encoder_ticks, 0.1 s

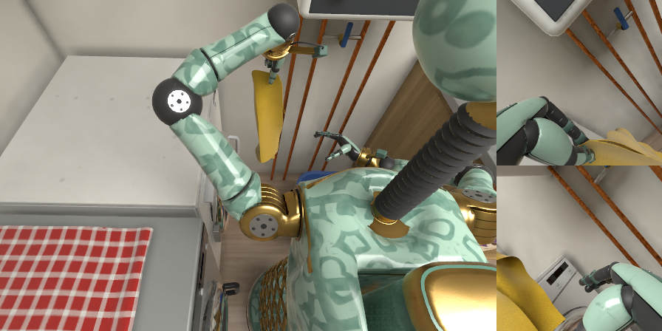R joints 56 46 79 87 45 -37 -75, 401 -27 791, -18 98 0, 98 18 0, 81, tips 13 -10 103, 18 89 104, 3 90 105. L joints 149 41 67 101 103 81 -121, 408 159 1043, 0 1 -100, -100 -9 0, 0, tips 11 -30 105, 14 -41 105, 5 -37 52. Torso joints 573. Camera -115 217 1439, 56 -1 -83, 1 -100 2
2684,2570,2947,3035,2556,1627,1200,81,13,-10,103,18,89,104,3,90,105,3743,2516,2805,3198,3217,2973,672,0,11,-30,105,14,-41,105,5,-37,52,573

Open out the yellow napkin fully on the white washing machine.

2685,2572,2948,3040,2557,1633,1198,81,13,-10,103,18,89,104,3,90,105,3744,2516,2804,3198,3216,2973,673,0,15,-54,96,18,-20,94,5,-38,53,573
